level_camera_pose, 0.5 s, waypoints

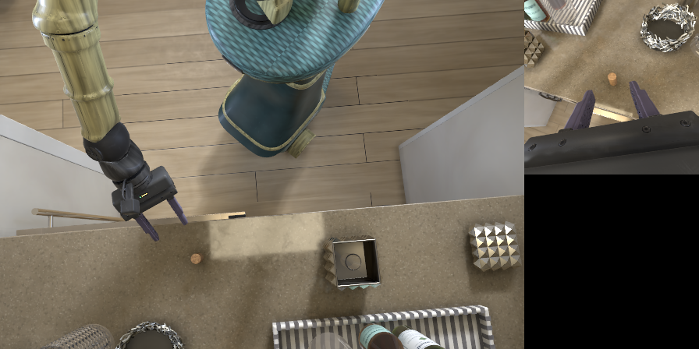R -193 815 16, 34 68 -65, -86 -5 -50, 55. Camera 1916, 0 99 15, 100 0 0
R452704254534568435414495450055

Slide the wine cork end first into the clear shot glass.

R462729237533571437411500454055
